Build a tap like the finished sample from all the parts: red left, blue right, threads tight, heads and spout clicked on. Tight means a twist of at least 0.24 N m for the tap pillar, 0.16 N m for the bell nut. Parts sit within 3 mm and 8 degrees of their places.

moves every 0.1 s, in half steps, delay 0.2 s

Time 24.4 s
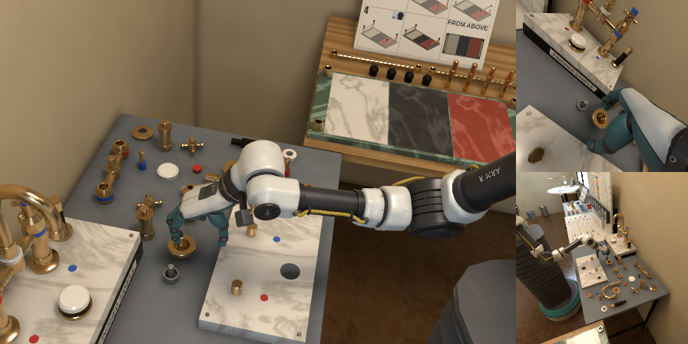C544 R486711423501600500400501506070t515504625i524589625m506589625r490540566l479539560e589671414

R476500516500490502500
R490498504
R498498500500498500500
R502496498
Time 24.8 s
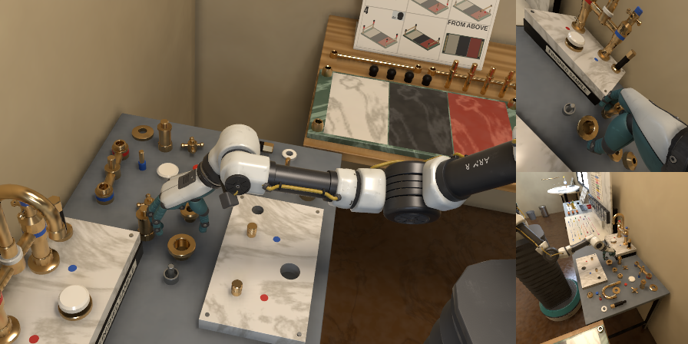C544 R477713430500600500400500492070t515504625i524589625m506589625r490540566l479539560e579666417

hold
hold
hold
R502502498
R502508500
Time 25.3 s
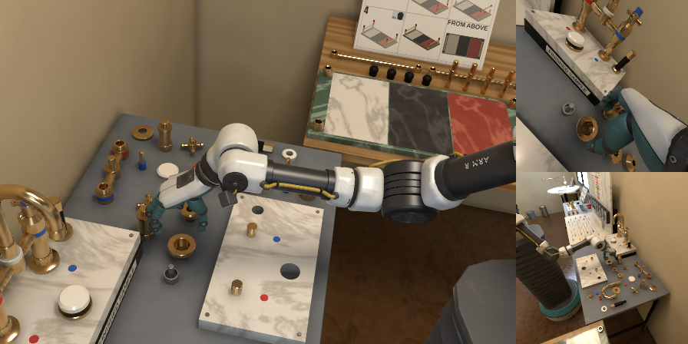C544 R477713431501600500400500491070t515504625i524589625m506589625r490540566l479539560e579666417

R502518500
R502526498
R504534500
R506538502
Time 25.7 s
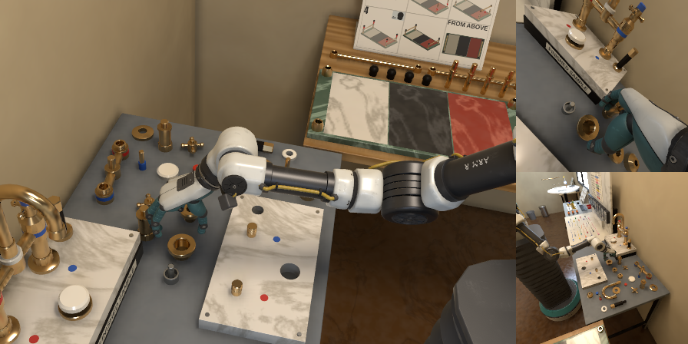C544 R477716431501600500400500491070t515504625i524589625m506589625r490540566l479539560e579666416

R506538502
R504534500
R502524498
R502514498
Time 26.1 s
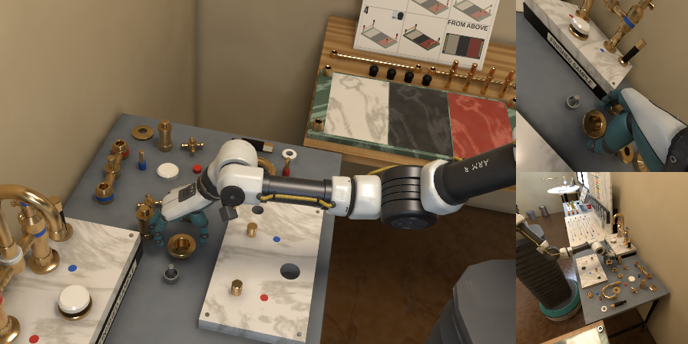C544 R478723431501600500400501491070t515504625i524589625m506589625r490540566l479539560e578667414

R502504498
hold
hold
hold
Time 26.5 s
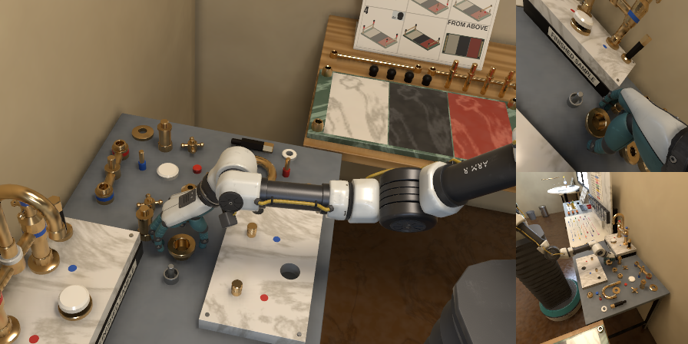C544 R478727431501600500400500491070t515504625i524589625m506589625r490540566l479539560e577667413

hold
hold
R504496498
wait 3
Rt500505500i500493500m500494500
Rt500511500i500487500m500488500
Ri500487500m500488500
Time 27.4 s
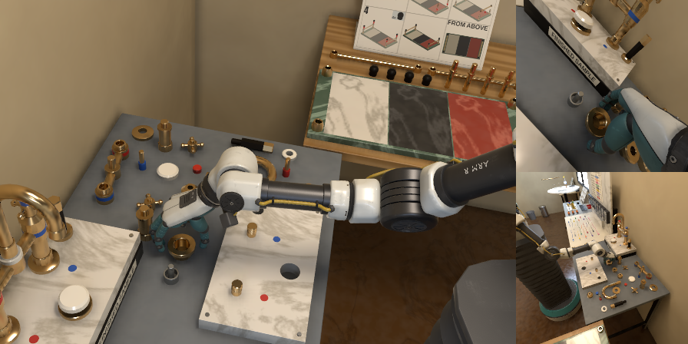C544 R478727431501600500400500491070t515504625i524589625m506589626r490540566l479539560e578667413

Rt500510500i500495500m500495500
Rt500498500i500499500
Rt500504499i500498500m500498499r500500499l500500499
Rt501510499i499494500m500494499r500500497l500500498
Rt501515498i499493499m500493498l501500497
Ri499493499r500500497
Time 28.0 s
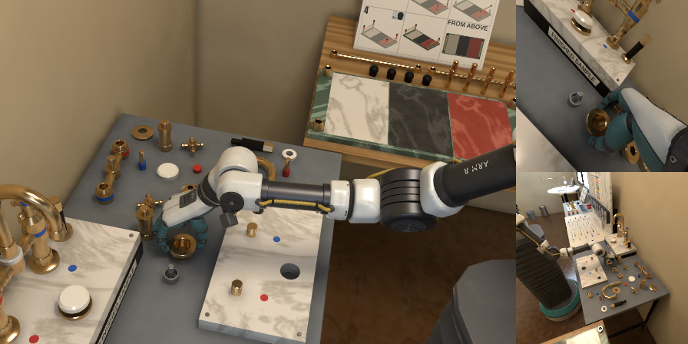C544 R478727431501600500400501491052t515512625i524579625m506578625r490540566l479539559e578667413

Rt501516498i499491499m500492498r500500497l501501497
hold
Rr499500497l500500498
Rr499500497l500500498
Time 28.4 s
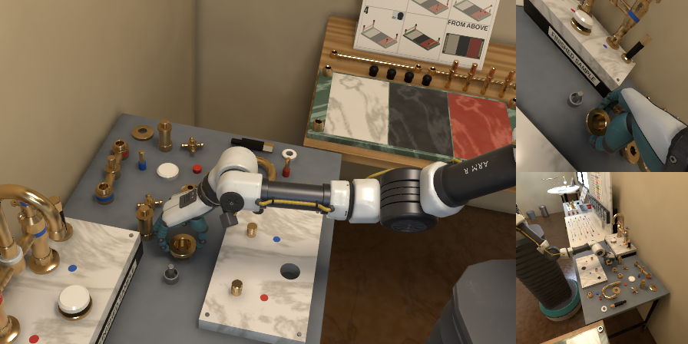C544 R478727431501600500400500491050t515513624i524578625m506577625r491540562l479539556e578667413

hold
R502494498r500501497l500501498
R502492498
R502484500
R502476500r500501499l500501499
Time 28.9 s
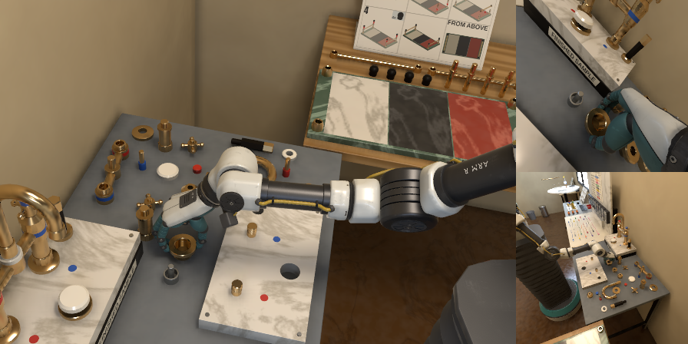C544 R478727431500600500400500491050t515513624i524578626m506577625r490540559l479540553e578667413

R500468498
R500466498
R500468498t500515498r500501499l500501499
R502478500
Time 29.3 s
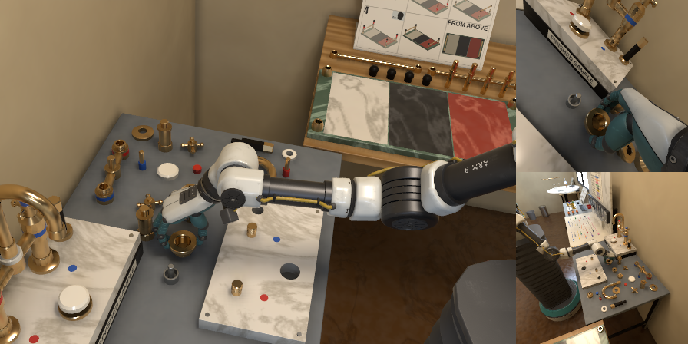C544 R478724431501600500400501491050t515513624i524578626m506577625r490542557l478541552e578667414

R502486498
hold
hold
hold
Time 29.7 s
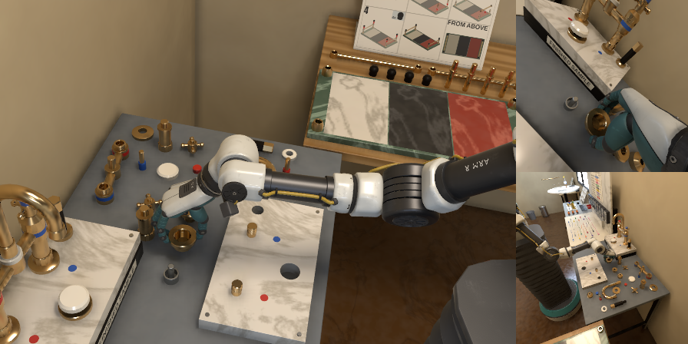C544 R478720432501600500400501491050t515513624i524577626m506577625r490542556l478542551e579666415

R504488498
R510478496
R526468492
R544466486500502500500
R564472480500504500500
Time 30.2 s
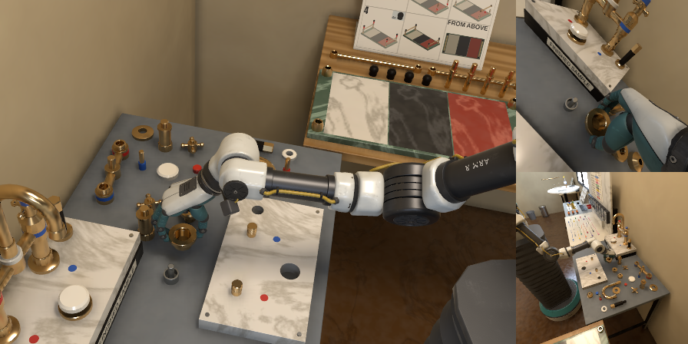C544 R478718431500600500400500491050t515513624i524577626m506577625r490542556l478542551e580666416

R580482478500508500500
R584490476500508500500
R584494476500508500500
R582496476498508500500
